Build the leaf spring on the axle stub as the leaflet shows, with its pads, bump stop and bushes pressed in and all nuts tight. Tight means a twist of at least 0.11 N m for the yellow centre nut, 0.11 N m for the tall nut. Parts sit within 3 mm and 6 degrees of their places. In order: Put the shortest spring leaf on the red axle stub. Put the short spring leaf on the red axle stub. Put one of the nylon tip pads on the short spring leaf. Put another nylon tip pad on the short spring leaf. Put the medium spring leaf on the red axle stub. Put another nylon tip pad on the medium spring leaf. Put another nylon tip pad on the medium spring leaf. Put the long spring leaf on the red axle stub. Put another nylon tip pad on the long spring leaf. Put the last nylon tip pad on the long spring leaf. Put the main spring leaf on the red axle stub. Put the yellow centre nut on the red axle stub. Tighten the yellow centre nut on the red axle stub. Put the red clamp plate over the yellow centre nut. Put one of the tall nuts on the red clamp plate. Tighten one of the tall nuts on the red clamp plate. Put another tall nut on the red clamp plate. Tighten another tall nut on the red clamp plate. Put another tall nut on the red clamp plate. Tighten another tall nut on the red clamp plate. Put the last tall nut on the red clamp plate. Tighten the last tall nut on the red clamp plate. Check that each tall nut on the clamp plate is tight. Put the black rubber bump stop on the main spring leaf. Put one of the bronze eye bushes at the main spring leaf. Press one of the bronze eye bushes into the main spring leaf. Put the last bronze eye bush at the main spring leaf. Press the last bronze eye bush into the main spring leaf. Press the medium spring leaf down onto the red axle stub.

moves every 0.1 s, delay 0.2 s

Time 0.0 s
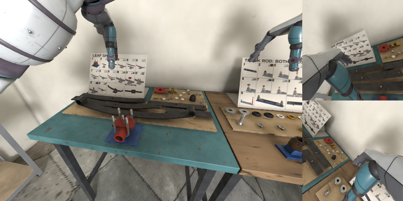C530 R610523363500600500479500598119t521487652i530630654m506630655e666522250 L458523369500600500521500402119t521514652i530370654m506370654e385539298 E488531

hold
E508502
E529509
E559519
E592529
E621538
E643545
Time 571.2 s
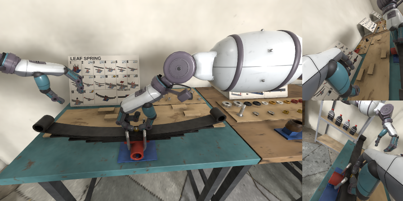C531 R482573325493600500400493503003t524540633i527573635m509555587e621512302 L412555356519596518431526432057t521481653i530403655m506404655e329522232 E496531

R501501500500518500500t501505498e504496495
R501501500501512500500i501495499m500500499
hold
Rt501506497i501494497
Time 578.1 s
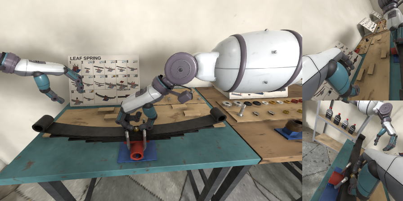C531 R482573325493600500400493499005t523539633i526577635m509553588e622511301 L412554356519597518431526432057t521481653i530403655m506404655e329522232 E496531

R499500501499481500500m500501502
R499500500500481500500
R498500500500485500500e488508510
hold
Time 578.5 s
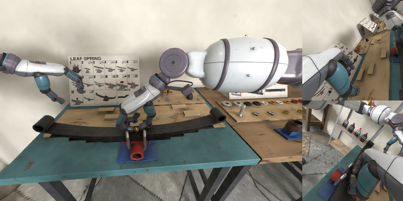C531 R482574325493600498404492471005t524540633i526577635m509554592e619519306 L412555356519597518431526432057t521481653i530403655m506404655e329522232 E496531

hold
hold
hold
Rt500503500i500497500
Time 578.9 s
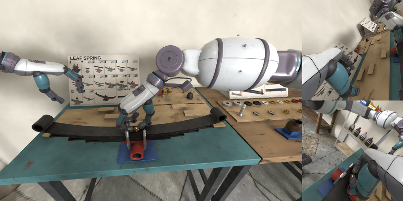C531 R482573324493600497408493462005t524539633i526577635m509554592e616520308 L412554356519596518431526432057t521481653i530403655m506404655e329522232 E496531

Rt500505500i501496500
Rt499500500i501496500
R500500500t500499500i501496501
Rt500503498i500497498
Rt501511495i501492495m500500497
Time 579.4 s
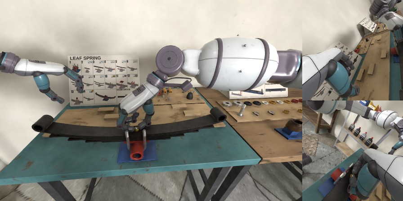C531 R482573325493600497408493462003t524541634i527574635m509554592e616520308 L412554356519597518431526432057t521481653i530403655m506404655e329522232 E496531

Rt502517492i503486491m500499496
Ri503486492
Rt501512495i502489494m500500496
Rt500511495m500500496
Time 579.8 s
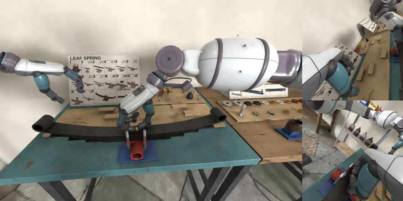C531 R482573325493600497408493462002t525541633i527574635m509554590e616520308 L412554356519597518431526432057t521481653i530403655m506404655e329522232 E496531

R500500499500504499500t500508497i500493496m500500496
R501500499500511499500m500500496
R501501500500517500500m500500496
R501501501500519501500t502509496i502491495m500500496e514485487
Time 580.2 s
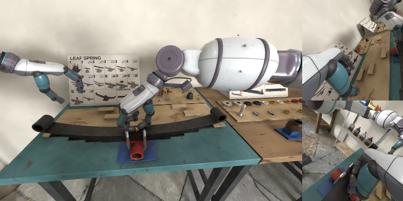C531 R482573325494600497407493464002t525541633i527574636m509554585e616520308 L412554356519597518431526432057t521481653i530403655m506404655e329522232 E496531

R501500500500519501500t502511495i502489494m500501497
R501500500500519500500t503513494i502487493
R501501500500520500500t504515493i503486492m500502498
R501501500501520500500t505516492i503484491e506477488
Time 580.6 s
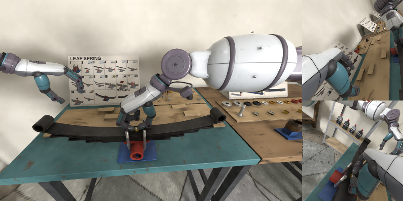C531 R482573325493600499401493489002t522541633i527574635m509554580e620515304 L412554356519596518431526432057t521481653i530403655m506404655e329522232 E496531

R501501499501519500500t505517492
R501501499500519500500i503484491e504491494
R501500499500515500500
R501500499501508501500
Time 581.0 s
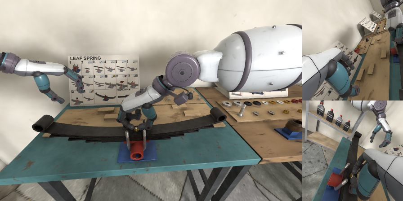C531 R483573325493600501402493520002t521541633i527573635m509556578e623505299 L412554356519596518431526432057t521481653i530403655m506404655e329522232 E496531

hold
hold
Rt507517491
Rt504509496i502492496
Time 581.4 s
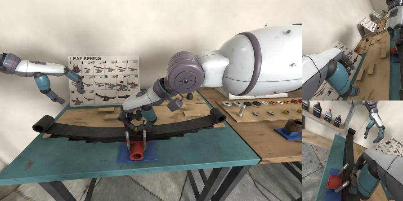C531 R483573325493600502405492530002t521542633i527573635m509556578e623506299 L412555356519597518431526432057t521481653i530403655m506404655e329522232 E496531

Rt499500500i500499500
Rt500499500i500501500
hold
Rt501498500i500502500
Rt500498500
Rt501498500i500502500m500499503
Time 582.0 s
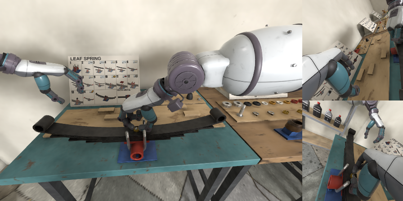C531 R483573325493600502405492530003t521541633i527574635m509556578e624506299 L412555356519596518431526432057t521481653i530403655m506404655e329522232 E496531

Rt502499500m500498508
R500500500500496499500m500498509
R500500500500488499500t502500500m500499509
R499500500500483500500i500501500m500500506
R499501501499481500500t501500500m500501504
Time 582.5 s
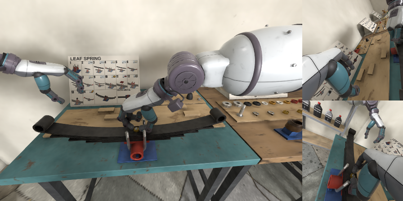C531 R483574325493600502404493528005t522539633i527576635m509554585e623506299 L412555356519596518431526432057t521481653i530403655m506404655e329522232 E496531

R499501500499481500500m499501503
R499501500499481500500
R499501500500481500500m500500501
R499501501500481500500e489514511
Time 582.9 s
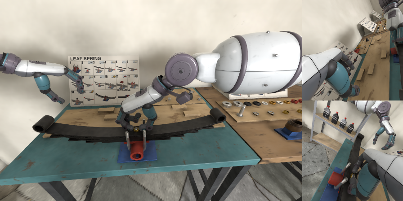C531 R482574325493600500400493502006t524539633i527577635m509554592e622513302 L412555356519597518431526432057t521481653i530403655m506404655e329522232 E496531

R499500501499481500500
R499500501499481500500
R499500500500485500500
hold
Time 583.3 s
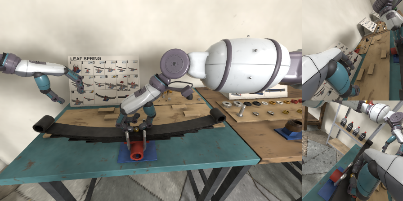C531 R482574325493600498404493475006t524539633i527577635m509554593e619520306 L412555356519597518431526432057t521481653i530403655m506404655e329522232 E496531

hold
hold
Rt500504500i500497500
Rt500505500i500496500
